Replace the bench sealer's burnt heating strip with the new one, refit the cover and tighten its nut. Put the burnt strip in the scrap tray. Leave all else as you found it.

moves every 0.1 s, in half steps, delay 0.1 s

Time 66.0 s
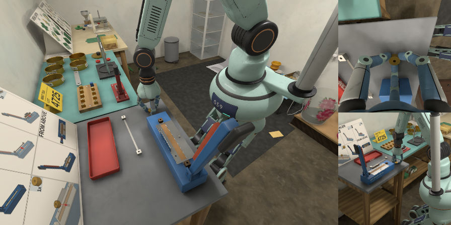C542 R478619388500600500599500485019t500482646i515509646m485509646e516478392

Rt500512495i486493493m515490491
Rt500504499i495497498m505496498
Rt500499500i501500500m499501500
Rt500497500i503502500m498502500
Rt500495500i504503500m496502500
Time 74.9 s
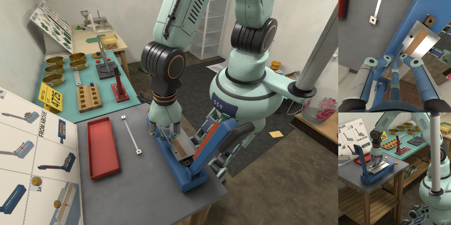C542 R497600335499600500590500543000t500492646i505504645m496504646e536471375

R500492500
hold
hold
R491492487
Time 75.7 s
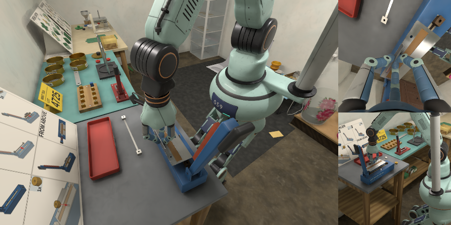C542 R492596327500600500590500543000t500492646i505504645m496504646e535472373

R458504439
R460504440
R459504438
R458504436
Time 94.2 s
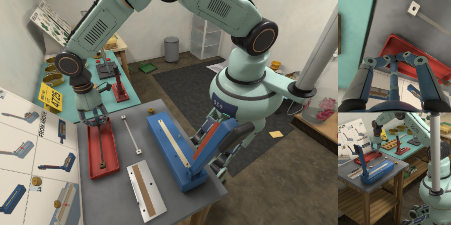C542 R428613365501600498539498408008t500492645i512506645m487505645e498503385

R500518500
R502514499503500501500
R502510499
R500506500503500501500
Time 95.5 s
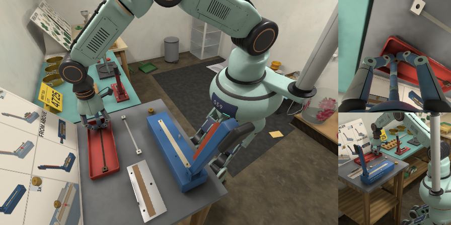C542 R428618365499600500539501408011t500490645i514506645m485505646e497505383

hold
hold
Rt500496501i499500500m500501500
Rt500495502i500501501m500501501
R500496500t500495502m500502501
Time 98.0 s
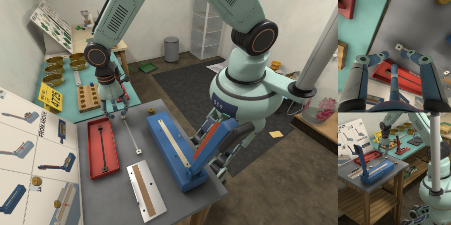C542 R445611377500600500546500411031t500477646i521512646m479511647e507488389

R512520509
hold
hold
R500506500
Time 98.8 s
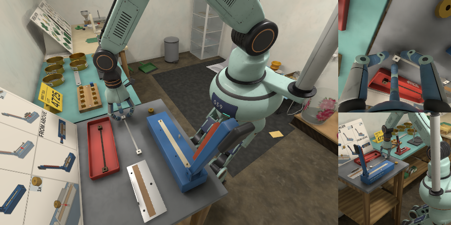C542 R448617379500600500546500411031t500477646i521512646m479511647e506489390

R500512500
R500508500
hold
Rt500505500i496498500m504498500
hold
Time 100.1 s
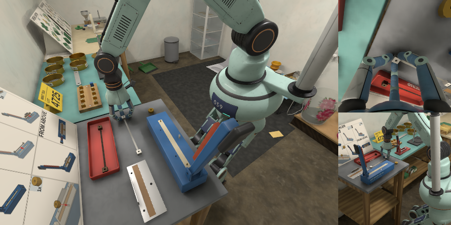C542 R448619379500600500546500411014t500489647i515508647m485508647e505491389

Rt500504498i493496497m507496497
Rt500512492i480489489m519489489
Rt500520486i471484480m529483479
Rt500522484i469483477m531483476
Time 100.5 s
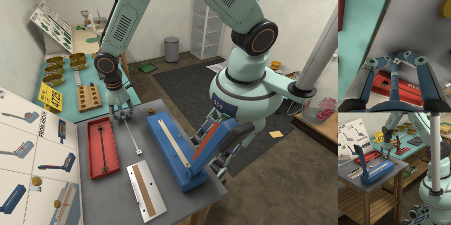C542 R448619379500600500546500411009t500493646i513507646m487507646e505491389

Rt500517488i469487477m531488477
Rt500516489
Rm531489477
Rt500515490i469488477
Rm532490477
hold
R500494500
R500488500
R500480500t500514490i468488476
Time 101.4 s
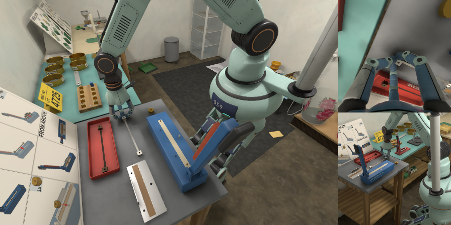C542 R448619379500600500546500411003t500498643i513504645m488503645e505491389

R500476500
R500474500t500513491m533490476
R500474500
R500482500i467488475
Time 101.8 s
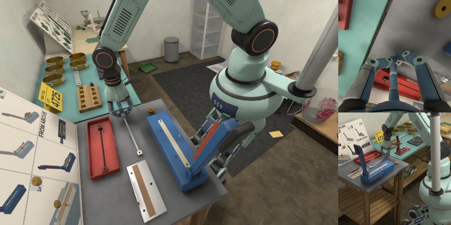C542 R448614379500600500546500411003t500498643i513504645m488503645e507488390

hold
Rt500512492m534491475
hold
R500502500t500512493i466488474
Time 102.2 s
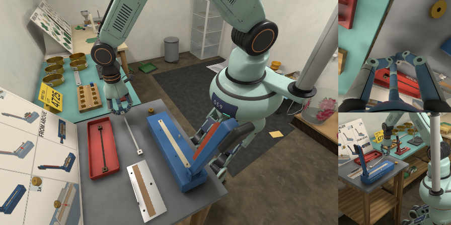C542 R448611379500600500546500411003t500498643i513504645m488503645e508486390

R500512500
R500522500
R500526500
R500526500t500511493i466489474m534491475
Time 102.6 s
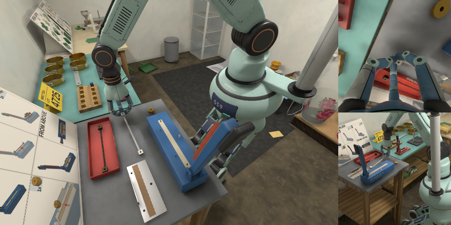C542 R448614379500600500546500411003t500498643i513504645m488503645e507488390

R500520500
R502516499t500508495i473491482m526490482
Rt500503498i490497495m510498495
R500502500t500499500i501500500m499501500
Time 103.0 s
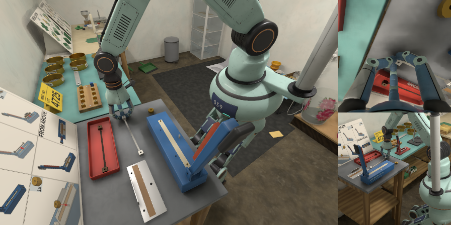C542 R449619379500600500546500411003t500498643i513504645m488503645e505491389

Rt500497500i503501500m498502500
Rt500495500i504502500m496502500
Rt500482501i509508500m491508500
Rt500483503i509508501m491509501
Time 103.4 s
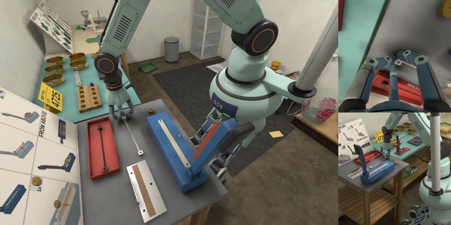C542 R449619379500600500546500411009t500494643i516505645m485505645e505491389

Ri504505501m496505501
Rt500495502i500502501
R502500495t500498501
R505500488m501500500
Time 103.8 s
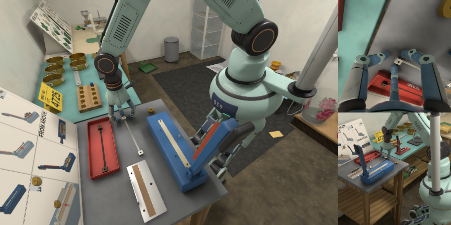C542 R449619379500600500546500411032t500478646i522512646m478512646e505491389

R507500487t500499500i499500500
R507500487
hold
hold
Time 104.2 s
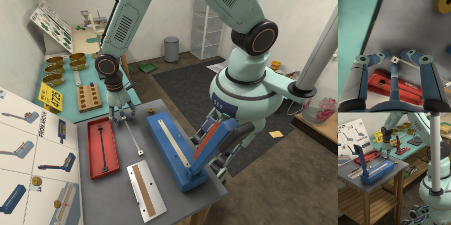C542 R450619377500600500546500411032t500476647i521512647m479512646e505490388

hold
R502500499
R504502498t500505500i496498500m504498500
R504502498
Rt500505500i496498500
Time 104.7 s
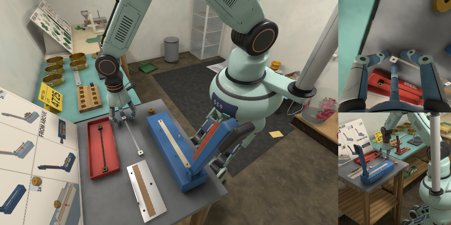C542 R450619376500600500546500411031t500477647i520512646m479512646e506490388

Rt500505500i496498500m504498500
Rt500505500i496498500m504498500
Rt500505500i496498500m504498500
Rt500505500i496497500m504498500
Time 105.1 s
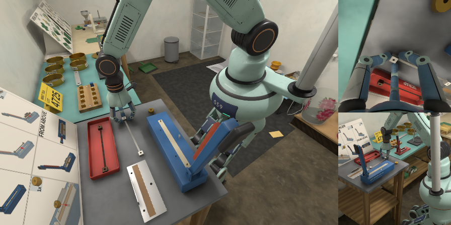C542 R450619376500600500546500411019t500483647i516509647m484509646e506490388

Rt500503500i496497500m504498500
R500502500t500509495i488493493m512493493
Rt500517489i477487484m523487484
Rt500524483i469483474m531483474
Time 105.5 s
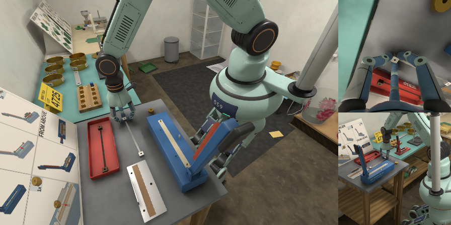C542 R451619376500600500546500411013t500487647i514507647m486507647e506490388

Rt500519488i469486477m530486477
Rt500515491i469488477m530489478
Rt500514492i469489478
Rm531490478
Ri469490477
R500496500
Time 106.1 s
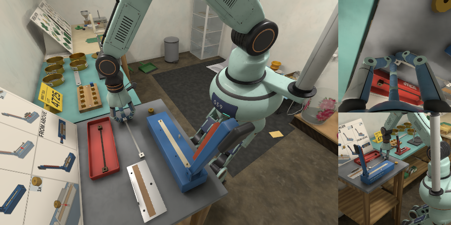C542 R450619376500600500546500411005t500494643i513504645m488503644e506490388

R500492500
R500488500t500512492i468490476m532490477
R500488500
R500488500
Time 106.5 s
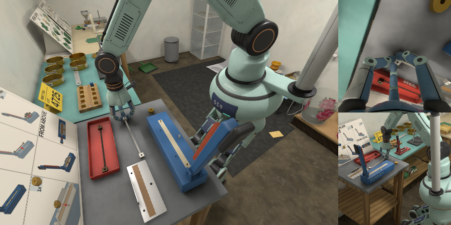C542 R450617376500600500546500411005t500495642i513504645m488504644e506489388

R500486500
R500486500t500511493i467490476m533491476
R500488500
hold
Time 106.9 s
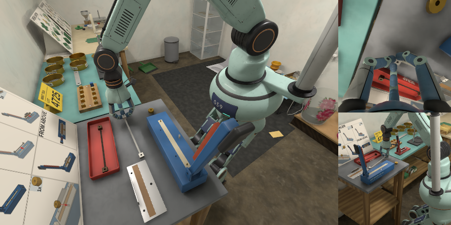C542 R450614376500600500546500411005t500495642i512504645m488504644e508488388

R500498500t500510494i467491476m532492477
hold
hold
R500492500497500499500t500509495i467492476m533492477
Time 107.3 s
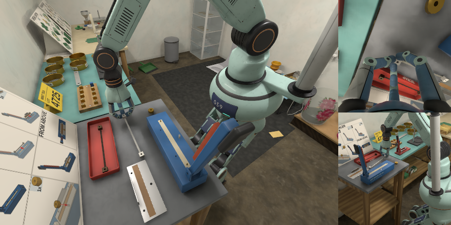C542 R450614376500600500546500411005t500495642i512504645m488504644e508487388

R500486500t500508495
R501482502495500498500
R501482502m533493477
R500482500496500497500t500507496
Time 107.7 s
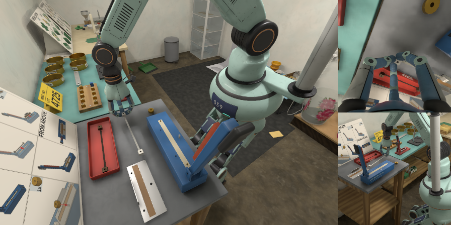C542 R451611376501600497546497411005t500495642i512504645m488504644e509486389

R500484500495500496500i466492476
R498484501494500497500
R498484501495500498500t500506496m534493476
R500490500t500506497i466493475
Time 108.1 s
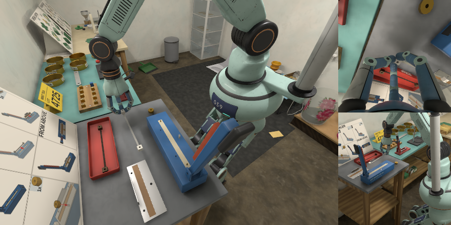C542 R450607376503600494546493412005t500495642i512505645m488504644e510484391

R500496500
Rt500505497m534494476
Rt500505497
Ri465493475
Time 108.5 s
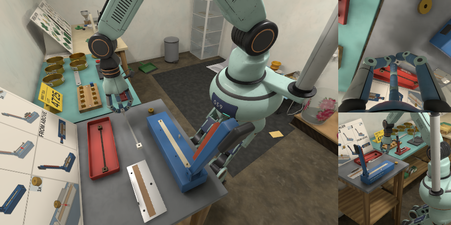C542 R450606376503600493546492412005t500494643i512505645m488504644e511483391

R504492498t500504498
R505484497
R508482498
R508482498m535494475
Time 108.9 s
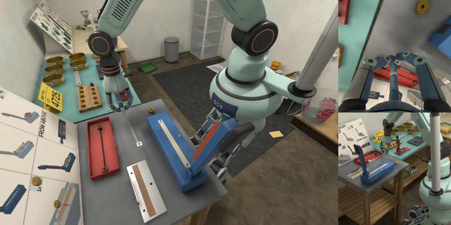C542 R451604376503600493546492412005t500494643i512505645m488504644e512482391

R507480496t500503498i465494474m535495475
R509482495
R517484493
R526484488t500503499
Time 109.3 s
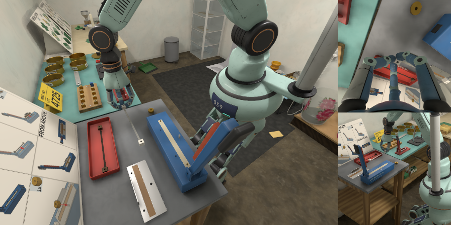C542 R453600375503600493546492412005t500494643i512505645m488504644e515479391

R533486485
R533486485
R535492485
R537498484m535494475
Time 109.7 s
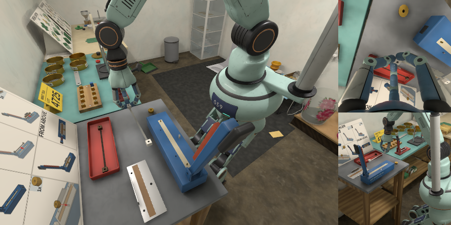C542 R460597372503600493546493412005t500494643i512505645m488504644e520475391

R540502485502502499500
R541502487
R540502485
R540500485500502500500
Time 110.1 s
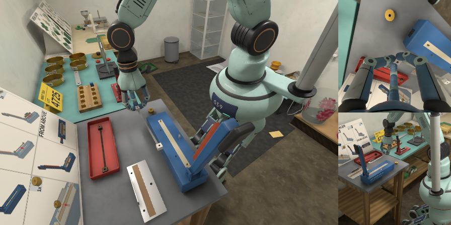C542 R469597369503600494545493411005t500494643i512505645m488504644e525472389

R538500486
R540500485502502499500
R540502485
R542502484500502500500
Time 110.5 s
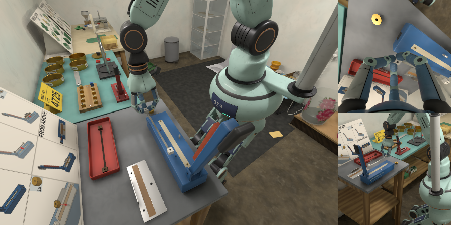C542 R478597366503600495544494410005t500494643i512505645m488504644e529469389

R540502485500502500500
R538502486
R528504489
R517506493t500502499
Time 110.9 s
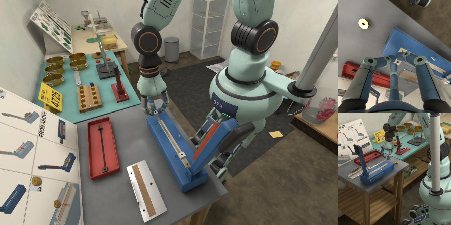C542 R486598363502600495543495410005t500494643i512505645m488504644e534467388

R510510497
R510510497500500500500
R511508496
R511508496
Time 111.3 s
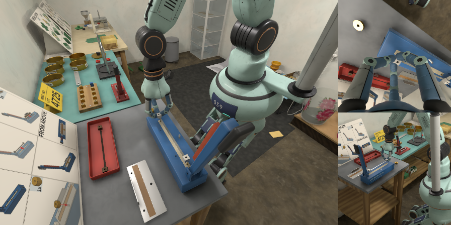C542 R489600362502600495543495410005t500494643i512505645m488504644e534467387

hold
hold
hold
R500502500500502500500
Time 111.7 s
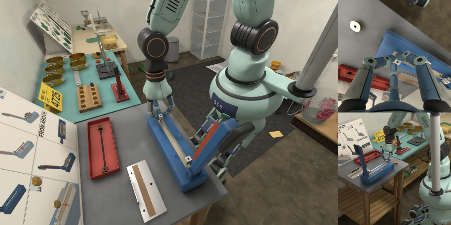C542 R490601361502600495543495410005t500494643i512505645m488504644e534467386

R498506501
R497508499
R497506499
R500504500i464493474
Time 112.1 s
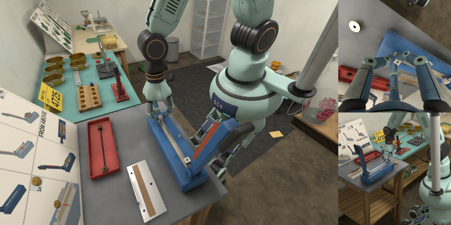C542 R490602361502600495542495410005t500494643i512505645m488504644e533468386

R501504502
R501506502
R500504500
hold
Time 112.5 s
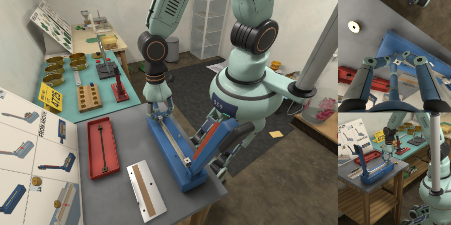C542 R490603362502600495542495410005t500494643i512504645m488504644e532468386

hold
R500502500t500502500
R501504502
R501504502
R500502500
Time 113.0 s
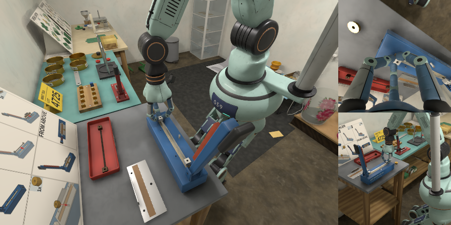C542 R490603362502600495542495410006t500493644i512504645m488504644e532469386

R500502500t500502498
R500504500
hold
R499502498t500502499
